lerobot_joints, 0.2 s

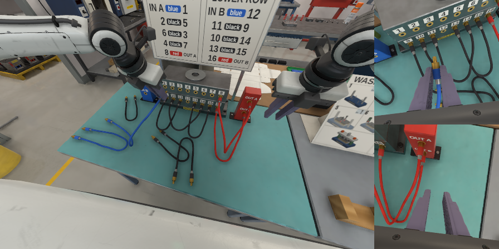R joints 89 51 -75 114 79 -97 67, 484 -228 1048, 29 -3 -96, -11 -99 0, 25. L joints 111 52 -105 115 83 -67 47, 515 180 1049, 42 -14 -90, -32 -95 0, 15. Torso joints 403. Base. Head 10 52. Camera 144 13 1365, 61 11 -79, 17 -98 0
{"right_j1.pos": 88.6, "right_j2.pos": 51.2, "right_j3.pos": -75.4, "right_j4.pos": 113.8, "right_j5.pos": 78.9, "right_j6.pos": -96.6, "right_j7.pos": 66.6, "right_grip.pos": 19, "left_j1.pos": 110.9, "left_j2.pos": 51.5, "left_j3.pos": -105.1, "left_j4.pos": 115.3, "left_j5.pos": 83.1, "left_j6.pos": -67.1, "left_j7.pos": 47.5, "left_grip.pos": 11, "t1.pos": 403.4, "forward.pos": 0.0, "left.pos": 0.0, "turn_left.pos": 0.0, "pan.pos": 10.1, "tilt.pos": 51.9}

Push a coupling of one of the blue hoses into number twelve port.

{"right_j1.pos": 88.5, "right_j2.pos": 51.2, "right_j3.pos": -75.4, "right_j4.pos": 113.9, "right_j5.pos": 78.8, "right_j6.pos": -96.4, "right_j7.pos": 66.6, "right_grip.pos": 19, "left_j1.pos": 108.5, "left_j2.pos": 46.1, "left_j3.pos": -106.0, "left_j4.pos": 112.5, "left_j5.pos": 82.0, "left_j6.pos": -66.8, "left_j7.pos": 51.6, "left_grip.pos": 0, "t1.pos": 404.5, "forward.pos": 0.0, "left.pos": 0.0, "turn_left.pos": 0.0, "pan.pos": 10.0, "tilt.pos": 51.8}
